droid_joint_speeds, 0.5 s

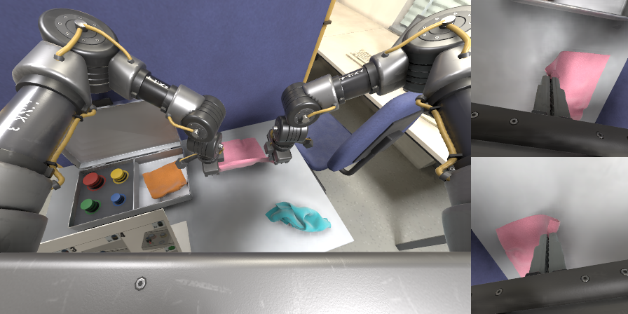R joints 100 17 -125 112 -55 -16 80, 498 -138 107, 22 5 -97, -96 -18 -23, 2. L joints 98 5 -121 115 -65 -17 118, 456 85 107, 23 4 -97, 96 18 23, 2. Torso joints 785. Base. Head 0 56. Camera 121 0 669, 56 0 -83, 0 -100 0

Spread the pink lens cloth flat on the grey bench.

[-0.18, 0.00, -0.06, 0.10, -0.01, -0.12, 0.08, 1.00, -0.22, -0.06, -0.04, 0.03, 0.03, -0.12, 0.10, 0.99, 0.000, 0.000, 0.000, 0.000, 0.00, 0.00]
